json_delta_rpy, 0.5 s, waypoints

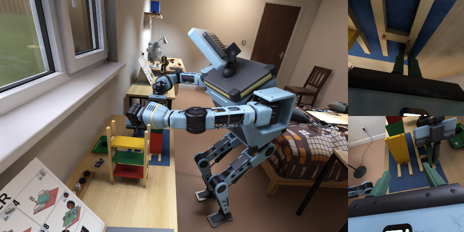R 496 -157 119, 26 82 -51, 95 -30 0, 76. L 613 -108 18, -15 -48 -87, 95 -31 1, 11. Base. Camera 749 785 581, -33 -84 -44, -94 32 10

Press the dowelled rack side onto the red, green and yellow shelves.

{"right": {"position": {"x": 17.0, "y": 9.9, "z": 40.6}, "rotation": {"roll": 6.2, "pitch": 8.0, "yaw": -1.1}}, "left": {"position": {"x": -1.1, "y": 1.9, "z": 103.8}, "rotation": {"roll": -2.0, "pitch": -2.1, "yaw": -1.1}, "grip": 0.00}, "base": {"forward": 0.0, "left": -0.1, "turn_left": 0.0}}
